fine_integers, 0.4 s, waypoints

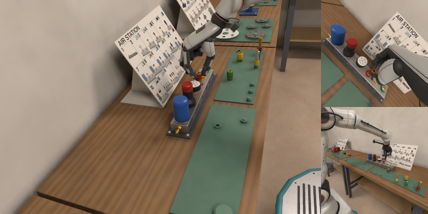R 662 -70 87, 0 1 -100, 96 28 0, 14, tips 16 49 176, 34 82 177, 8 86 177, -14 61 79, -31 60 72. Base. Camera 396 801 598, 38 -72 -58, -92 -37 -13
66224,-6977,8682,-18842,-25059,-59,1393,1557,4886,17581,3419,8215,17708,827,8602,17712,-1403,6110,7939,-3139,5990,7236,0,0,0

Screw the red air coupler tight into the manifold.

66336,-7080,8804,-18958,-25027,-56,1350,1574,4768,17585,3423,8332,17713,834,8709,17719,-1420,6145,7908,-3089,5987,7238,-17,-23,0
